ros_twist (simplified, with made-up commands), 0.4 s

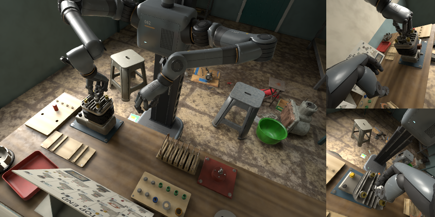R 534 -109 216, 28 -4 -96, -95 11 -28, 7, tips 17 32 123, 24 54 125, 6 58 125, -13 41 66. L 505 144 243, 0 0 -100, -83 57 0, 47, tips 17 -15 124, 26 -78 125, 6 -78 125, -13 -40 66. Base. Camera 1014 400 832, -65 -24 -72, -43 90 9

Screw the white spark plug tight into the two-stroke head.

right_twist: {linear: {x: -0.002, y: 0.007, z: -0.002}, angular: {x: 0.00, y: -0.03, z: -2.22}}
right_gripper: {position: 0.000}
right_thumb: {thumb_x: 0.005, thumb_y: 0.049, thumb_z: -0.015}
right_index: {index_x: -0.003, index_y: -0.014, index_z: -0.010}
right_middle: {middle_x: 0.000, middle_y: -0.030, middle_z: -0.011}
right_ring: {ring_x: 0.000, ring_y: 0.000, ring_z: -0.010}
left_twist: {linear: {x: 0.000, y: 0.000, z: 0.000}, angular: {x: 0.00, y: 0.00, z: 0.00}}
left_gripper: {position: 0.047}
left_thumb: {thumb_x: 0.000, thumb_y: 0.000, thumb_z: 0.000}
left_index: {index_x: 0.000, index_y: 0.000, index_z: 0.000}
left_middle: {middle_x: 0.000, middle_y: 0.000, middle_z: 0.000}
left_ring: {ring_x: 0.000, ring_y: 0.000, ring_z: 0.000}
cmd_vel: {linear: {x: 0.000, y: 0.000}, angular: {z: 0.000}}
